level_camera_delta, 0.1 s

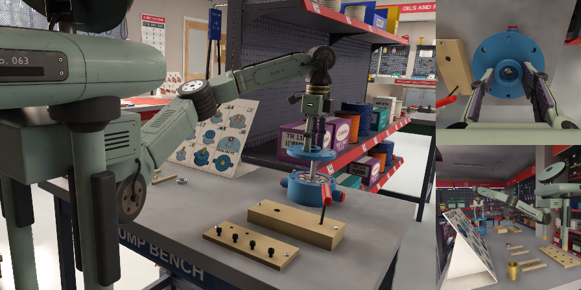R 285 227 973, 0 100 0, 61 0 79, 53. Base. Camera 399, 1 24 97, 100 -3 0

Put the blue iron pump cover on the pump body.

R510499503501500499490
